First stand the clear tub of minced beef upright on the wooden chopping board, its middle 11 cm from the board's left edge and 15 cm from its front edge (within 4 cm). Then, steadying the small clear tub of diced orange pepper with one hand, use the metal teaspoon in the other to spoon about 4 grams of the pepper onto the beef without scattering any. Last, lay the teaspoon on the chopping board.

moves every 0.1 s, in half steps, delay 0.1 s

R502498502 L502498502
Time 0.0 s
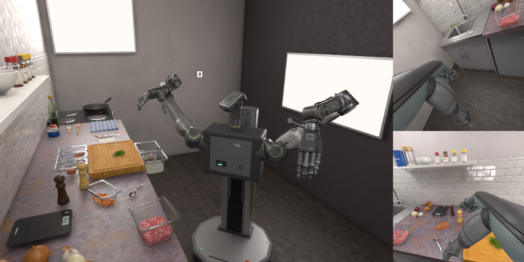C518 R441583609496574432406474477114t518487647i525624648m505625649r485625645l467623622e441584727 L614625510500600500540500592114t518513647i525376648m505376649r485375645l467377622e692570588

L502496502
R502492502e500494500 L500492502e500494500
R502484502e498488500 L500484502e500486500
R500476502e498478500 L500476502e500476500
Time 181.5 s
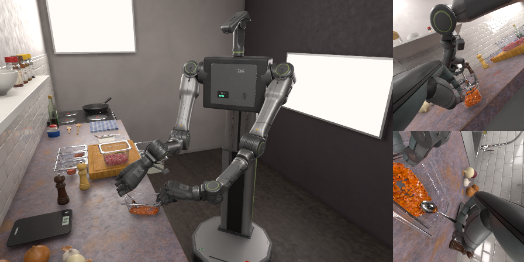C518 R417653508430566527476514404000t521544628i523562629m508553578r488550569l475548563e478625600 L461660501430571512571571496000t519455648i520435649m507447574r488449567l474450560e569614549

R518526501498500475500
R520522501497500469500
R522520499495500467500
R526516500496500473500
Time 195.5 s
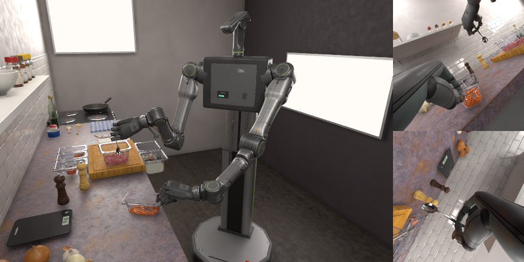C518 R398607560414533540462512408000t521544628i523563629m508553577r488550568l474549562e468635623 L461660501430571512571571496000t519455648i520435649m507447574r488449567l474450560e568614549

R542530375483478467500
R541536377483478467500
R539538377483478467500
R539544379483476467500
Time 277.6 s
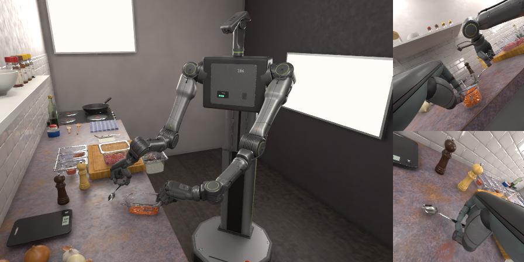C518 R405667548500600500405500530000t520544628i523563629m508553577r488551568l474549562e459631620 L461660501430571512571571496000t518455648i519435649m507447574r488449567l474450560e569614549

hold
R493486495502494502500
R482474485504488503500
R466454472509478505500
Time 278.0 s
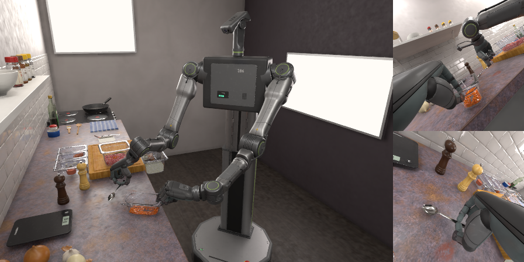C518 R405667547500600501404500529000t520544628i523563629m508553577r488551568l474549562e459630619 L461660501430571512571571496000t518455648i519435649m507447574r488449567l474450560e569614549

R457440463511470506500
R458432457515462506500
R463432454517460507500
R471436453517458509500
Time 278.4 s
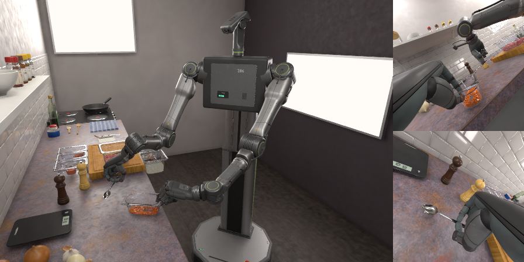C518 R397657541496600508401495509000t520544628i523563629m508553577r488551568l474549562e453625614 L461660501430571512571571496000t518455648i519435649m507447574r488449567l474450560e569614549

R479440454517456509500
R486444457517456509500
R492448458517456509500
R496450459517456509500
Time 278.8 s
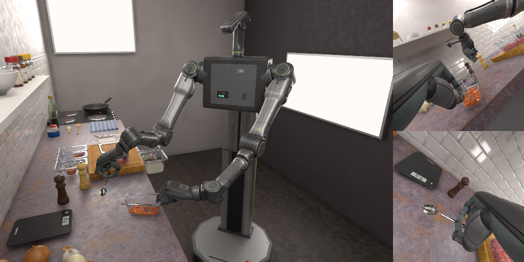C518 R393648533488598516402491484000t520544628i523563629m508553577r488551568l474549562e451621609 L461660501430571512571571496000t518455648i519435649m507447574r488449567l474450560e569614549

R500454460517456509500
R504458462517456509500t501504499
R508460463517456509500
R512462463517456509500
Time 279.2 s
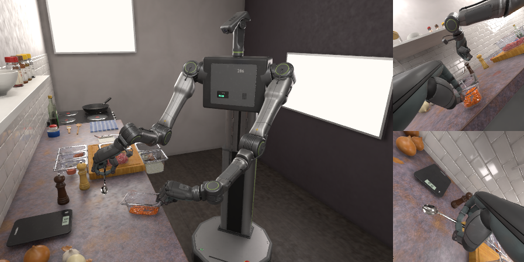C518 R392642528480596522408489462000t520544628i522563629m508553577r488551568l474549562e451618605 L461660501430571512571571496000t518455648i519435649m507447574r488449567l474450560e569614549

R515464466517456507500
R519466467515456506500
R521468467515456506500
R525472467517456509500
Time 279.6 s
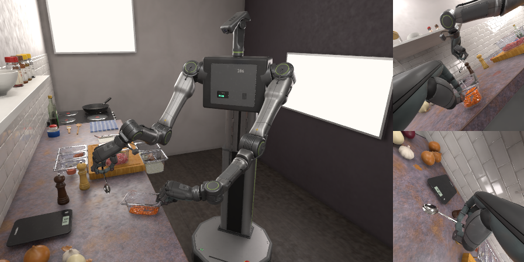C518 R394636522471592525421491440000t520544628i522563629m508553577r488551568l474549562e451617603 L461660501430571512571571496000t518455648i519435649m507447574r488449567l474450560e569614549

R527474470517456509500
R531478470517456509500
R535480473517456507500
R538484476517456507500
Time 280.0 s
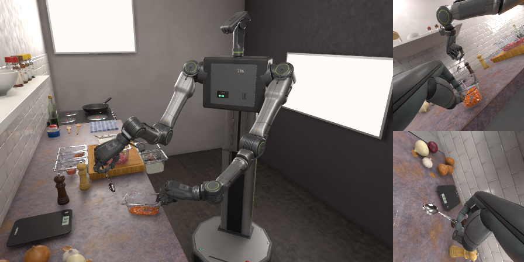C518 R397632517460588525439494421000t520544628i522563629m508553577r488551568l474549562e453617601 L461660501430571512571571496000t518455648i519435649m507447574r488449567l474450560e569614549

R544488476517456507500
R550494479517456507500
R557500483517456509500
R567508488517456507500
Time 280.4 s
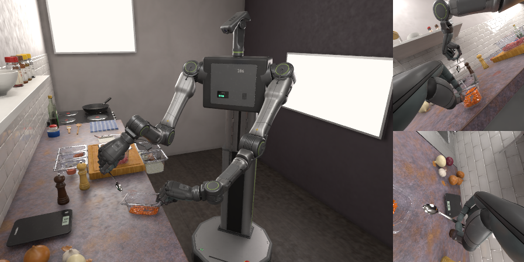C518 R404631513450584522460501408000t520544628i522563629m508553577r488551568l474549562e457619600 L461660501430571512571571496000t518455648i519435649m507447574r488449567l474450560e569614549

R572516493515458506500
R565516498513466506500
R555516500510476504500
R534510501506486503500
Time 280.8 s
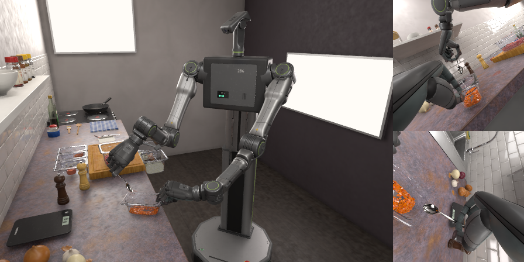C518 R415633511442580517483509402000t520544628i522563629m508553577r488551568l474549562e465623602 L461660501430571512571571496000t518455648i519435649m507447574r488449567l474450560e569614549

hold
R508500501
Rt502504498i501497500
hold
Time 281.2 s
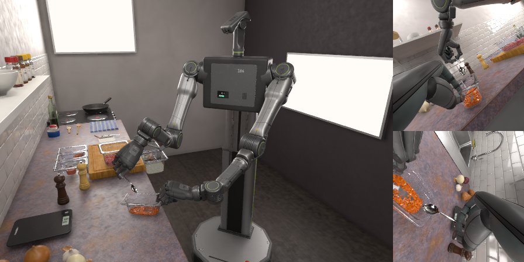C518 R417634511441579516486510402000t521544628i522563629m508553577r488551568l474549562e467623602 L461660501430571512571571496000t518455648i519435649m507447574r488449567l474450560e569614549

hold
R502512502
R500528502502500500500
R498548502502500502500t500504498i500496497
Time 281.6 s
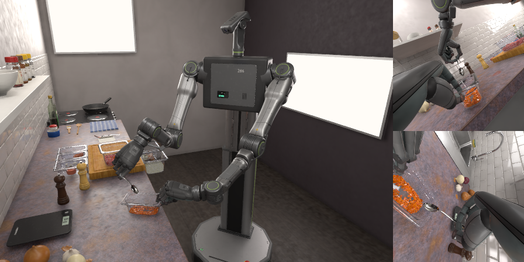C518 R417635511441579516485510402000t522545628i523563631m508553577r488551568l474549562e467624602 L461660501430571512571571496000t518455648i519435649m507447574r488449567l474450560e569614549

R498556502503500505500
R498560502
R498558502501500504500
R504550501 Lt501491497
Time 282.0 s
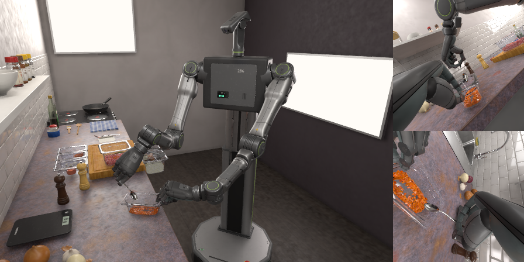C518 R416645511440578518485511402000t522545627i522563630m508553577r488551568l474549562e469626605 L461660501430571512571571496000t518455648i519435649m507447574r488449567l474450560e569614549

R510542502500500500500
R518532501500498498500
R520528501499498494500
R522524499498498488500
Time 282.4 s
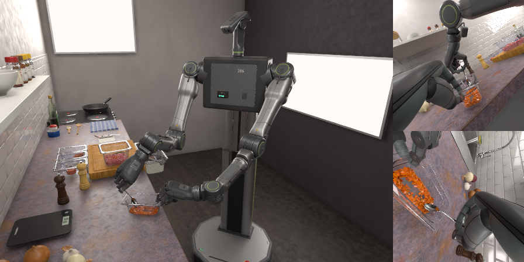C518 R417652511440578518485512402000t522545627i522563630m508553577r488551568l474549562e472627606 L461660501430571512571571496000t518455647i519435649m507447574r488449567l474450560e569614549

R520524499497500479500
R518522499496500471500
R516520498497500467500
R521516497496500471500
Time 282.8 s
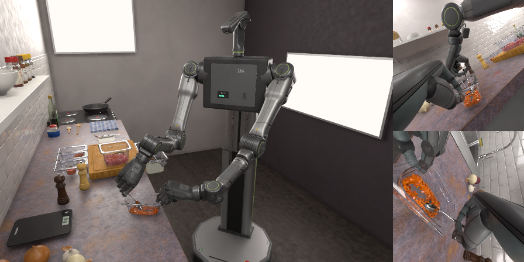C518 R421657511449584517487512402000t522545627i522563630m508553577r488551568l474549562e469627606 L461660501430571512571571496000t518455647i519435649m507447574r488449567l474450560e569614549

R527510494497500477500
R534506491498500484500
R536502491500500490500t500503499i501495497
R533500493
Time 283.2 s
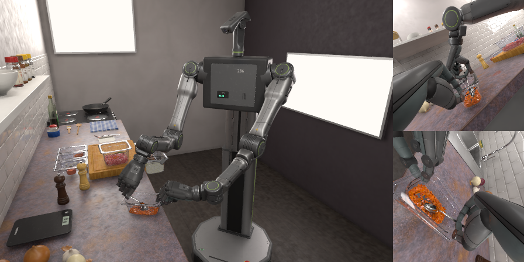C518 R426659509461591516489513401000t522545627i522563630m508553577r488551568l474549562e468626606 L461660501430571512571571496000t518455647i519435649m507447574r488449567l474450560e569614549

R531500495
R527498494
R525498494
R525498494
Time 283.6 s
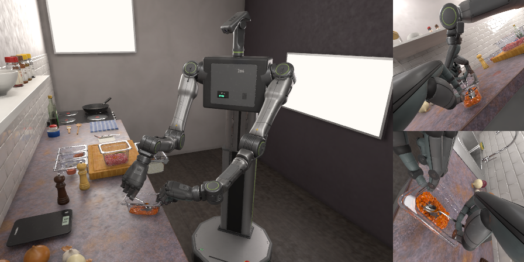C518 R429659508462591516489513401000t521545628i522562630m508553577r488551568l474549562e471626605 L461660501430571512571571496000t518455647i519435649m507447574r488449567l474450560e569614549

R523498495
R516496498500500498500
R506496501
R496496501499500492500
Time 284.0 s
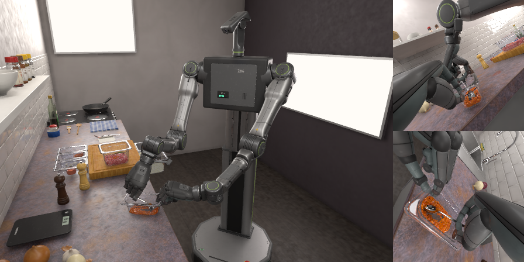C518 R433659507462591516489513401000t521545628i523562629m508553577r488551568l474549562e473626604 L461660501430571512571571496000t518455647i519435649m507447574r488449567l474450560e569614549

R490498502498500486500
R485498504497500477500
R485498504496500471500
R485496504497500469500
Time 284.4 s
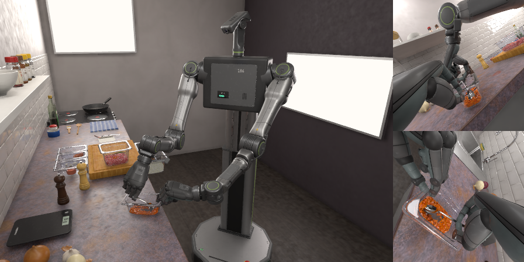C518 R431660507472595515490513401000t521545628i523562629m508553577r488551568l474549562e467625604 L461660501430571512571571496000t518455647i519435649m507447574r488449567l474450560e569614549

R486496502495500467500
R485496504495500465500
R485498504495500465500
R485496504496500463500
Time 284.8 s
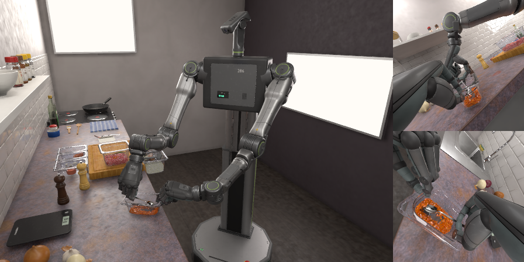C518 R429660507487598514492513401000t521546628i523561629m508553577r488551568l474549562e457622605 L461660501430571512571571496000t518455647i519435649m507447574r488449567l474450560e569614549

R485498504496500461500
R483496503496500459500
R481498503497500457500t500503499i501498499
R481496503495500457500
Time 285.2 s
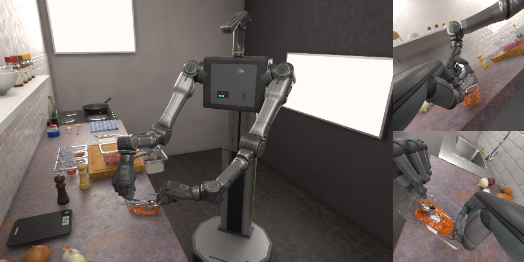C518 R427660508512599512496513401000t521546627i523561629m508553577r488551568l474549562e447617606 L461660501430571512571571496000t518455647i519435649m507447574r488449567l474450560e569614549

R508496501501500508500i500498499
Ri500497499
hold
Rt500503499
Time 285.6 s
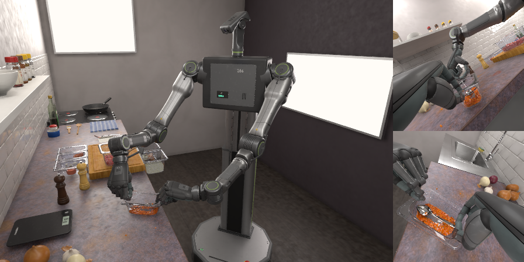C518 R428660508510599512496513401000t521547627i523561629m508553577r488551568l474549562e447617606 L461660501430571512571571496000t518455647i519435649m507447574r488449567l474450560e569614549

L506496503
hold
hold
hold
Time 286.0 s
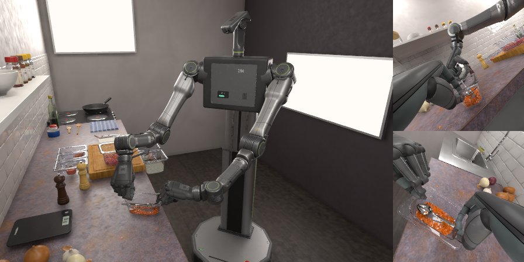C518 R428660508508599512495513401000t521547628i523561629m508553577r488551568l474549562e448617606 L461660501430571512571571496000t518455647i519435649m507447574r488449567l474450560e569614549

hold
hold
hold
hold
